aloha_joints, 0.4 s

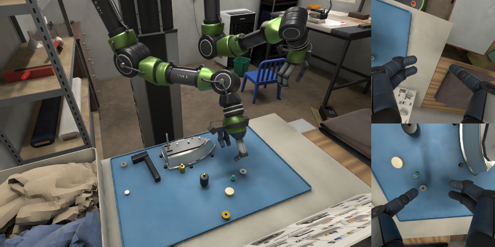R joints -42 16 77 -28 -65 -132, 508 98 891, -2 -1 -100, -100 1 2, 55, tips 0 -37 134, 12 36 136, -12 36 136. L joints 23 -3 121 -41 -105 -117, 381 422 1018, 0 0 -100, -20 98 0, 60, tips 0 39 137, 12 -38 138, -12 -38 138. Torso joints 749. Base. Camera 975 -220 1419, -76 26 -59, 36 93 -4
[0.397, -0.049, 2.111, -0.709, -1.824, -2.034, 0.47, 0.000, 0.039, 0.137, 0.012, -0.038, 0.138, -0.012, -0.038, 0.138, -0.728, 0.274, 1.337, -0.494, -1.127, -2.305, 0.44, 0.000, -0.037, 0.134, 0.012, 0.036, 0.136, -0.012, 0.036, 0.136, 0.749, 0.000, 0.000, 0.000]

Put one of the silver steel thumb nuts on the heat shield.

[0.397, -0.051, 2.114, -0.709, -1.825, -2.034, 0.47, 0.000, 0.039, 0.137, 0.012, -0.037, 0.138, -0.012, -0.037, 0.138, -0.731, 0.448, 1.023, -0.522, -1.003, -2.223, 0.44, 0.000, -0.037, 0.135, 0.012, 0.036, 0.136, -0.012, 0.036, 0.136, 0.749, 0.000, 0.000, 0.000]
